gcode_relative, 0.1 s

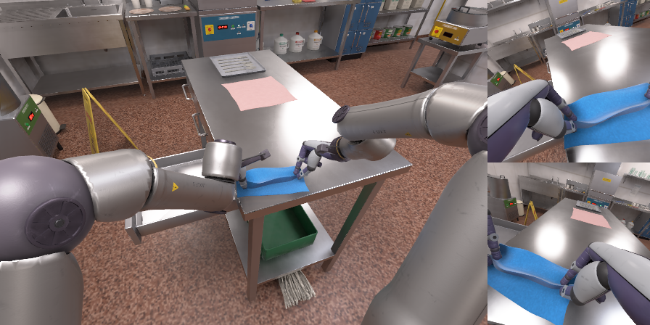R 472 -360 925, 5 36 -93, 99 -16 -1, 0, tips 16 38 137, 23 53 137, 5 32 80, -11 28 71. L 493 -183 923, -3 -31 -95, -100 -2 4, 0, tips 15 -41 138, 23 -56 138, 5 -33 83, -11 -28 71. Camera 48 -28 1449, 68 -24 -69, -34 -94 0

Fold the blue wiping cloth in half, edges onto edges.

T1 G91 G1 X1.0 Y0.1 Z-1.6 A0.2 B0.5 C-0.3 S0.2
T1 M100 (index) 0.0 -1.3 -0.6
T2 G91 G1 X1.2 Y0.3 Z-1.1 A-0.1 B0.2 C-0.4 S0.0
